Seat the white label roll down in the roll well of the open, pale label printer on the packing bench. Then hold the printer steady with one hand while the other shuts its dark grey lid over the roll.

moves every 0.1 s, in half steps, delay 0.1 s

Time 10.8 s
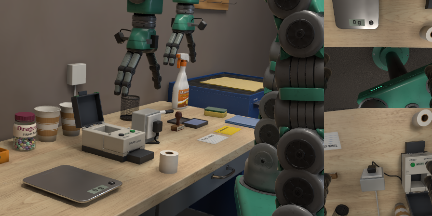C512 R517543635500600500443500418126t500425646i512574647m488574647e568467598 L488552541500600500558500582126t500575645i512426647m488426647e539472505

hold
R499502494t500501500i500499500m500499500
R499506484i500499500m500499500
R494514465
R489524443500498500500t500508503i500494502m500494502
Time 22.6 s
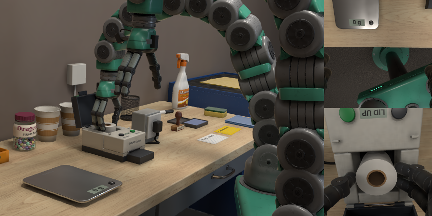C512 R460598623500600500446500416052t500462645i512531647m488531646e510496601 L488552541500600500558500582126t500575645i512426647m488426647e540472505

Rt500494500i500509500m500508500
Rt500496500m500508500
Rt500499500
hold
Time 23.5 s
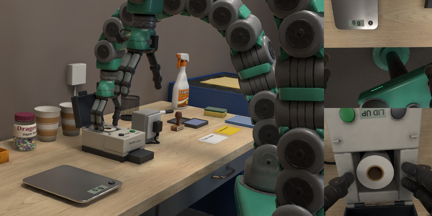C512 R460598623500600500445500417064t500459645i512539647m488539646e510496601 L488553541500600500560500580126t500575645i512426647m488426647e539472505

R500482500500512500500t500501500i500499500m500499500 L504516527503528507500
R500478500500516500500 L505518533503534509500
R500474500500520500500 L505520533503536509500
R498468500500524500500t500504500i500497500m500497500 L507520532503536509500
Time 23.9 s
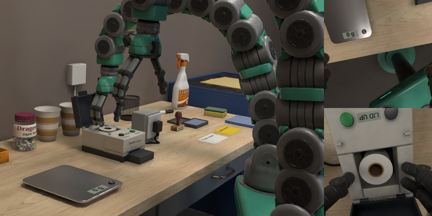C512 R460594623500600500437500423063t500459645i512539647m488539646e511494600 L489556548495600502576502565126t500575645i512426647m488426647e541473507

R498464500500526500500t500501500i500499500m500499500 L507520534503536509500
R500464500500528500500t500504500i500497500m500497500 L507520532503536509500
R500468500500528500500t500501500i500499500m500499500 L503516531503536509500
R496470501500528500500t500501500 L503514531502534511500
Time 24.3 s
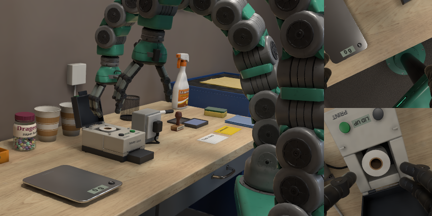C512 R460586623500600500422500437058t500462645i512537647m488537647e513491599 L490561555490599505591507542126t500575645i512426647m488426647e542475509

R493470503500528500500 L505518529500536510500
R493472503500528500500 L503518529500536510500
R491474503500528500500 L503518529500534510500
R491476505500528500500 L506520527500536510500
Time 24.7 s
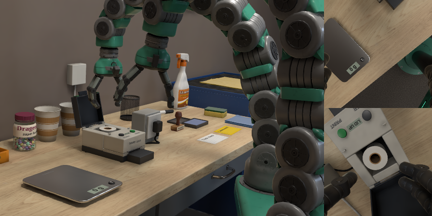C512 R459580624500600500411500455057t500463645i512537647m488537647e513489598 L491564562485598509598514516126t500575645i512426647m488426647e543476511

R491478507500526500500t500501500 L504522527500536510500
R491476507500526500500i500499500m500499500 L501520529498536512500
R490478509500528500500m500499500 L499516528498534512500
R488482510500528500500t500504500i500497500m500497500 L499516528498534512500e495510505
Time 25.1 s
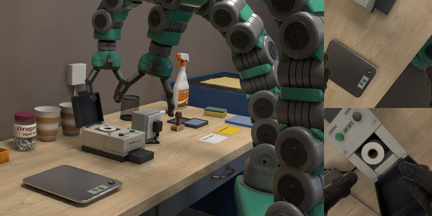C512 R457574625500600500403500474056t500463645i512537647m488537647e513488599 L491569568480597512597522489126t500575645i512426647m488426647e544478513

R489486508500528500500t500501500i500498500m500498500 L502520525496534512500
R489486508500528500500t500504500i500497500m500497500 L504520525496536512500
R487486508500528500500t500499500i500499500m500499500 L502518525498536514500
R484486510500528500500t500499500 L500518524496534513500
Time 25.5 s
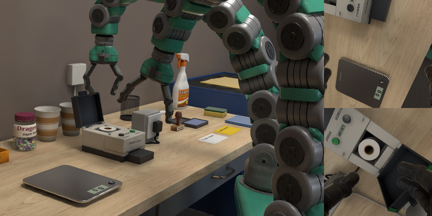C512 R454571627500600500400500495051t500466645i512534647m488534647e511488601 L492573574475595516588529463126t500575645i512426647m488426647e543480515

R484486512500528502500t500499500 L502518527496534513500
R482488513500528502500 L501516529496534513500
R480490511500528500500t500501500i500499500 L502516525494532513500
R480492511500528500500m500499500 L502518525494534513500
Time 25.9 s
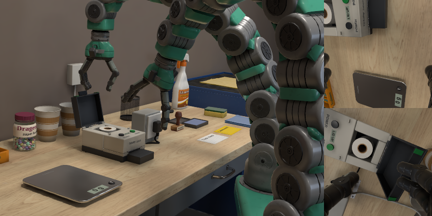C512 R451568629500600500401500517052t500465645i512534647m488534647e509489604 L492577580469593519573536441126t500575645i512426647m488426647e544482518

R480496513500528500500 L500518526494534513500
R477500515500526500500t500504499i500497499m500497499 L500518526493532515500
R475504516500526502500t500502500i500498500m500498500 L502518525491532515500
R477506516500524502500t500503500i500497500m500498500 L500518522491534515500
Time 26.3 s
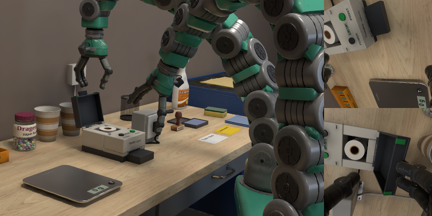C512 R446567632500600500407500537048t500467645i512532646m488532646e504492608 L492581585464591522551539423126t500575645i512426647m488426647e545485522

R477508515500522500500t500500501i500499500 L501516520491534515500
R478510511500518500500t500503500i500498500m500498500 L501516520491532515500
R482510509500514500500t500499500i500499500m500499500 L500516522491530515500
R489506508500508502500t500499500i500500501 L498516522491532517500
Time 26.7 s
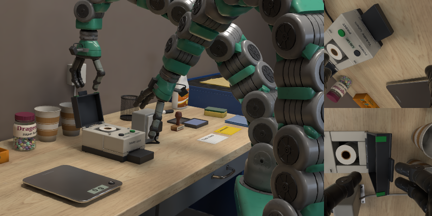C512 R441569635500600500414500551044t500469646i512530646m488531646e500496613 L492585590460588525526537411126t500575645i512426647m488426647e545488526

R493502505500506502500t500499500i500501500 L497516520491532517500
R496500501 L497516518489532516500
L499516518489530516500
R500500500 L499516520489530518500
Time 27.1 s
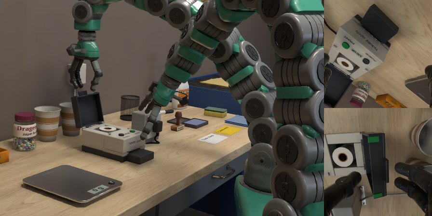C512 R440570636500600500416500554046t500468645i512531647m488531646e498497614 L491588595456585528499531405126t500575645i512426647m488426647e547490530

L497516518489530518500
L497516518487530516500
L497514520487530518500
L497514518487530518500
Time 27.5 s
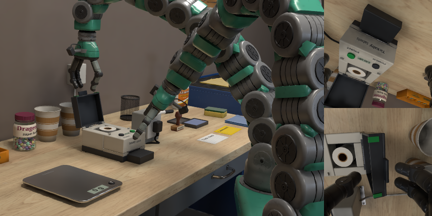C512 R440570636500600500416500554046t500468645i512531647m488531646e499497614 L491591599451582531474520406126t500575645i512426647m488426647e549493535

L497516516487528518500
L495514515487526516500
L493512515489526516500
L496510512492520513500
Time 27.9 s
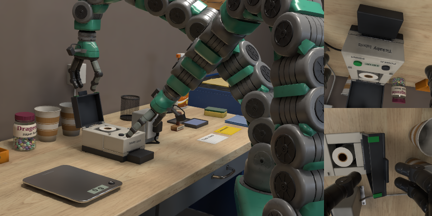C512 R440570636500600500416500554046t500468645i512531647m488531646e499497614 L490595603447578533453506412126t500575645i512426647m488426647e552497540

L499506506494512509500
L502502502497506504500
hold
hold
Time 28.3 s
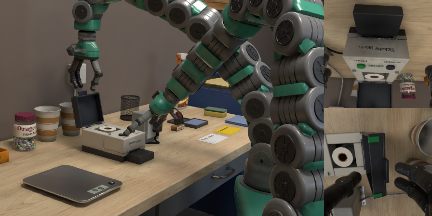C512 R440570636500600500416500554046t500468645i512531647m488531646e499497614 L489596604446576535446500416126t500575645i512426647m488426647e554499542

hold
R500502500 L498504502
R500504500 L495506505
R500508498 L493510507
R500512498 L490516509
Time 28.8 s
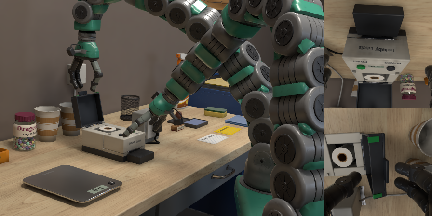C512 R440570636500600500416500554046t500468645i512531647m488531646e499497614 L489596604446577535446500416126t500575645i512426647m488426647e553499543

R500514500 L489518508
R502516500 L489518508
R502516500 L489516506
R502516500 L491516507
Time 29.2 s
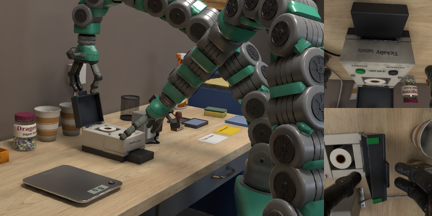C512 R440573636500600500416500554046t500468645i512531647m488531646e498498614 L487600606446577535446500416126t500575645i512426647m488426647e552502546

R500516500 L491518507
R500514500 L491518507
R500512500 L491516507
R500512502 L489514506
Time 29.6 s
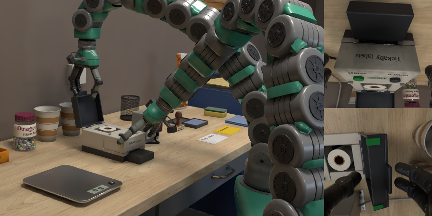C512 R440577636500600500416500554046t500468645i512531647m488531646e498499613 L485604608446577535446500416126t500575645i512426647m488426647e550505549

R500512502 L491510507
R500508500 L493506505
hold
hold
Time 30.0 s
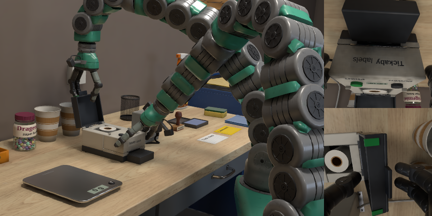C512 R440579636500600500416500554046t500468645i512531647m488531646e498499613 L483606609446577535446500416126t500575645i512426647m488426647e549507551

hold
Lt500495500i500505500m500505500
hold
Lt500495500i500505500m500505500
R500502500 Lt500496500i500504500m500504500
Lt500496500i500505500m500505500
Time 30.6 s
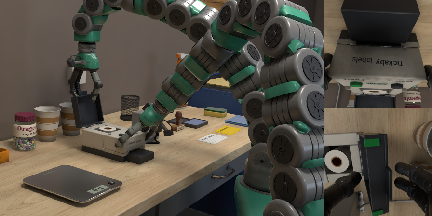C512 R440579636500600500416500554046t500468645i512531647m488531646e498499613 L483606609446577535446500416121t500570646i512432647m488432647e549507551

Li500499500m500499500
Lt500496501i500504501m500504501
L500500500t500489504i500510503m500510503
Lt500484504i500516503m500516503
Lt500484504
Lt500483503i500515503m500515503
R504500499
